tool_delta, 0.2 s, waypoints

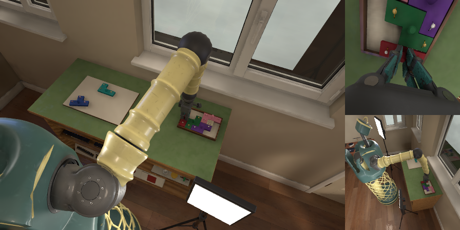R 145 1150 790, 0 100 0, -37 0 -93, 12. Base. Camera 1200, 5 82 57, 100 -6 0

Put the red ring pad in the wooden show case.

R499501505500500500488 B500500500
